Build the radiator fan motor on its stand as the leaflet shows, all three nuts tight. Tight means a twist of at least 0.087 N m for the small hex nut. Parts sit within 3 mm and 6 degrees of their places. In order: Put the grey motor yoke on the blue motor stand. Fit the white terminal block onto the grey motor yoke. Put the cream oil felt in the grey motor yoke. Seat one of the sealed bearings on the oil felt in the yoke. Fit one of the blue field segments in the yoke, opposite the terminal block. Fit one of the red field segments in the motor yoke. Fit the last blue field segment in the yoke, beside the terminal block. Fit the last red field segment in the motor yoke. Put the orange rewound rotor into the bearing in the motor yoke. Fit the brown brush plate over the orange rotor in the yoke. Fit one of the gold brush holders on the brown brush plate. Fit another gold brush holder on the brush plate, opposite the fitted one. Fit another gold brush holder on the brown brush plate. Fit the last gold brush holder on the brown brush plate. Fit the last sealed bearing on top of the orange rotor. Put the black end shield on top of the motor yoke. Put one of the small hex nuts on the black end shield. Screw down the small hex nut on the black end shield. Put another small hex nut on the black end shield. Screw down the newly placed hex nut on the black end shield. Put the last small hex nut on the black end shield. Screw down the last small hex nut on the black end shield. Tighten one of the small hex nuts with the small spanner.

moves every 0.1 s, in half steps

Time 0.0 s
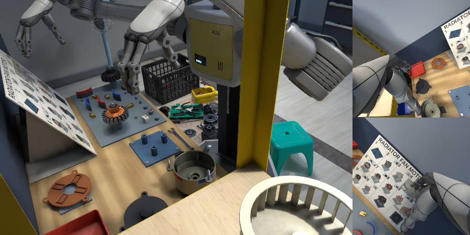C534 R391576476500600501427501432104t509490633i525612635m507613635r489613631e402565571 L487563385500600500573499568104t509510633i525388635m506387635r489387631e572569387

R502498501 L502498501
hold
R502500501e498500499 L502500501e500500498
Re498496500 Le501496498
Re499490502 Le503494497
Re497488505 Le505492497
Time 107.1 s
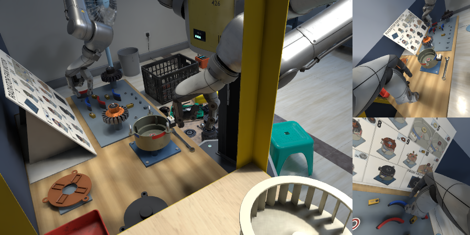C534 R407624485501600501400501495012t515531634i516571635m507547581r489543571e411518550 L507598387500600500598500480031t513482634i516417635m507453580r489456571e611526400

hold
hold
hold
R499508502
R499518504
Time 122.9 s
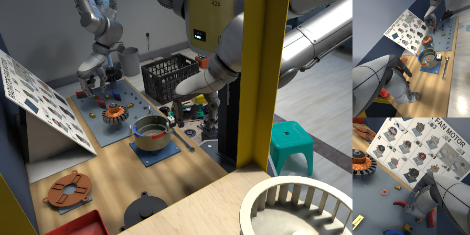C534 R420624481501600501418501443011t515531634i516570635m507547580r489544571e409520558 L507598387500600500598500480031t513482634i516417635m507453580r489456571e611526400

hold
hold
R500508502
R502516501
R500520502
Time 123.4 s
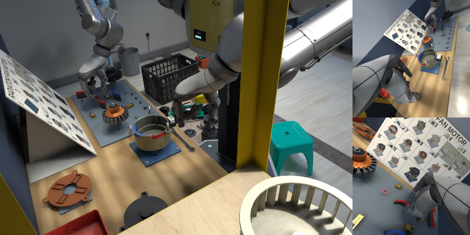C534 R420626482501600501418501443011t515531634i516570635m507547580r489544571e409522557 L507598387500600500598500480031t513482634i516417635m507453580r489456571e611526400

R500518502
R501520504500500502500
R501518504
R500510502
hold
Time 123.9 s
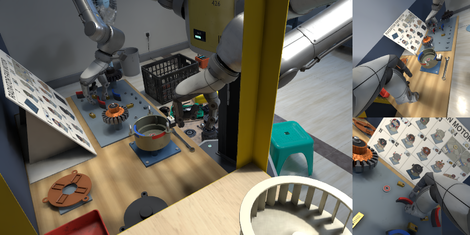C534 R420631482500600501418501443011t515531634i516570635m507547580r489544571e408525554 L507598387500600500598500480031t513482634i516417635m507453580r489456571e611526400

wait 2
Rt500502500i500497500
Rt500504500i500496500
Ri500496500
Rt501503500i501495500
Rt500503500i500495500
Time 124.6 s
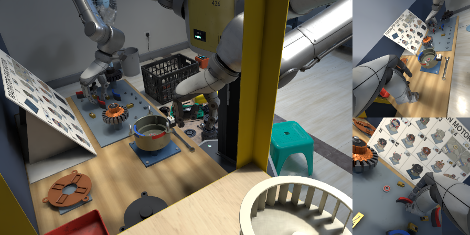C534 R420631482500600501418501443005t516535634i517564635m507547580r489544571e408525554 L507598387500600500598500480031t513482634i516417635m507453580r489456571e611526400

Ri500495500
Rt500503500i500495500
Rt501503500i501495500
Ri501495500
Rt501503501i501495500
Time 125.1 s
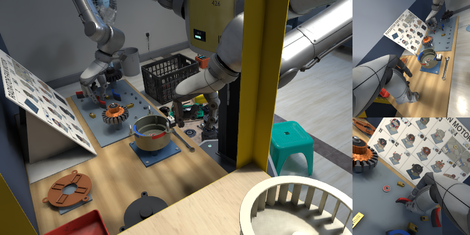C534 R420631482500600501418500443000t517539634i518558636m507547580r489544571e408525554 L507598387500600500598500480031t513482634i516417635m507453580r489456571e611526400

Ri500499500
Rt500504499i501493498r500500499
Rt501511495i502488495m500500497r500500497
Rt502517493i503484493
Rt502518493m500500496r500500497
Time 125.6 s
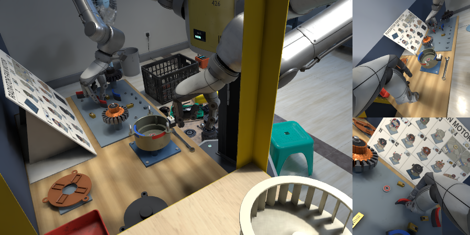C534 R420631482500600501418501443000t517540634i520555635m507547577r489544569e408525554 L507598387500600500598500480031t513482634i516417635m507453580r489456571e611526400

Rt502518494i502484493m500500497r500500497
Rt502517494i501483493m500500497r500500497
Rt502516494m500500497r500500497
Rt502516494m500500497r500501497
Rt502516494m500500497r500501497
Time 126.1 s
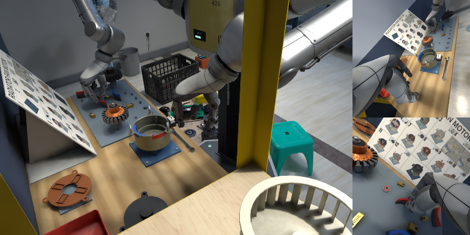C534 R420631482500600501418501443000t517540634i518556636m507547572r489544564e408525554 L507598387500600500598500480031t513482634i516417635m507453580r489456571e611526400

Rt502517494m500500497r500501497
Rt502517494m500500497
Rt502517494m500501497r500501498
Rt502517494
Rt502517494r500501499
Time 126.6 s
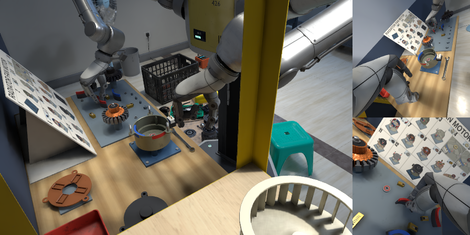C534 R420631482500600501418501443000t517540634i518556636m507548568r489546561e408525554 L507598387500600500598500480031t513482634i516417635m507453580r489456571e611526400

R500490502t502517494m500501499
R500474502t502517494
R501462504t502517494
R501458504t502517494
R504458501500506500500t502517494i503483493
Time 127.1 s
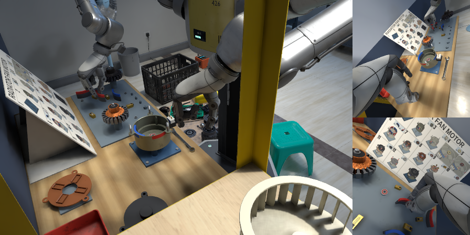C534 R420623482500600501417500444000t517540634i518555636m507549567r489546560e409521558 L507598387500600500598500480031t513482634i516417635m507453580r489456571e611526400

R507458496500514500500t502517494e515474492
R513458493500520500500t502517494e515472478
R517456485500524500500t502517494e516474467
R524456480500526500500t502517494
R531458476500526500500t502517494
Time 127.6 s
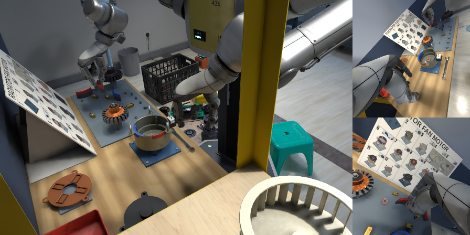C534 R425612478500600501407500463000t517540634i518556636m507549567r489546560e413513552 L507598387500600500598500480031t513482634i516417635m507453580r489456571e611526400

R534460471500526500500t502517494
R535464468502528500500t502517494
R537470468502528500500t502517494
R533476469500528500500t502517494
R532482469500530500500t502517494
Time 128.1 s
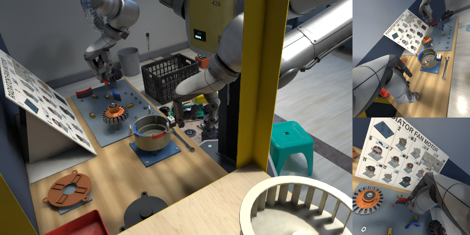C534 R434603469500600501401500489000t517540634i518556636m507549567r489546560e420509536 L507598387500600500598500480031t513482634i516417635m507453580r489456571e611526400

R531486467500530500500t502517494e531496435
R532490465500530500500t502517494e533500434
R534492465500530500500t502517494e533508436
R534492463498530500500t502517494e532510438
R536490462498530500500t502517494e534510440
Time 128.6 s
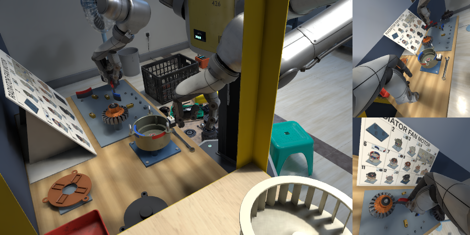C534 R444601458500600501402500518000t517540634i518556636m507549567r489546560e430509519 L507598387500600500598500480031t513482634i516417635m507453580r489456571e611526400

R538490464500530500500t502517494
R538494464500532500500t502517494
R535496467500532500500t502517494
R535496467500530500500t502517494
R535494467498530499500t502517494
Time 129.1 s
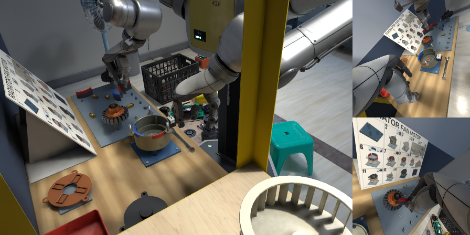C534 R454600448500600501412500547000t517540634i518556636m507549567r489546560e440513504 L507598387500600500598500480031t513482634i516417635m507453580r489456571e611526400

R535496468498530499500t502517494
R533498467500530500500t502517494
R531498467502528501500t502517494e548520451
R531500466503528503500t502517494e558514452
R532502463503528503500t502517494e560522452
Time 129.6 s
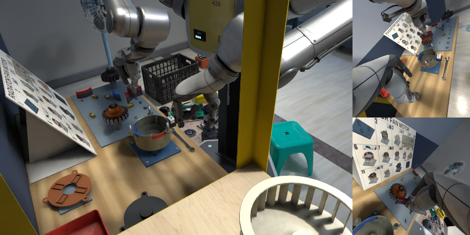C534 R463600438499600503428497570000t517540634i518556636m507549567r489546560e452517492 L507598387500600500598500480031t513482634i516417635m507453580r489456571e611526400

R530504464505526503500t502517494
R526504465505526503500t502517494
R523504469503524503500t502517494
R519504477503524503500t502517494
R515506484503524503500t502517494
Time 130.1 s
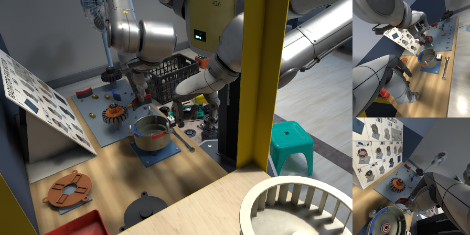C534 R469601429498600509448492585000t517540634i518556636m507549567r489546560e464528482 L507598387500600500598500480031t513482634i516417635m507453580r489456571e611526400

R510508489503522503500t502517494e533532477
R505512495502516501500t502517494e529524483
R502520500500508502500t502517494
R499530504t502517494
R501538504t502517494
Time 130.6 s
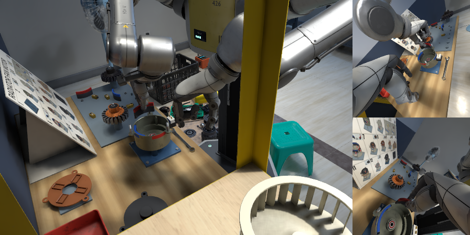C534 R470607428497599511457489590000t517541634i518556636m507549567r489546560e469534478 L507598387500600500598500480031t513482634i516417635m507453580r489456571e611526400

R501532504t502517494
Rt502517494
Rt502517494
Rt502517494
Rt502517494
Rt502517494
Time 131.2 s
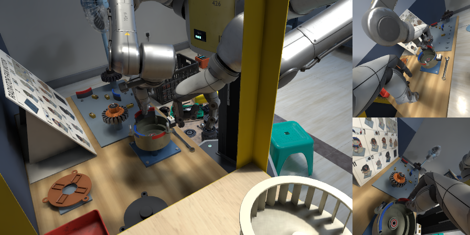C534 R470610428497599510457489590000t517541634i518556636m507549567r489546560e468537477 L507598387500600500598500480031t513482634i516417635m507453580r489456571e611526400

Rt502517494
R500500506500502500500t502517494
R498500509498502500500t502517494
R496500507t502517494
R497498505498502500500t502517494
R499500504t502517494
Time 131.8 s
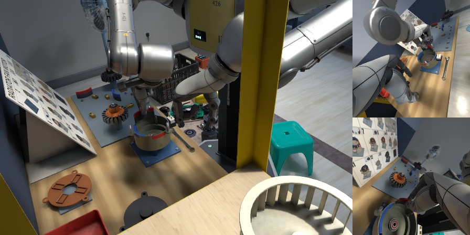C534 R470611428497600509458490590000t517541634i518556636m507549567r489546560e467536478 L507598387500600500598500480031t513482634i516417635m507453580r489456571e611526400

R501502504t502517494
R501506504t502517494
R501506504t502517494
R499504504t502517494
R499504504t502517494
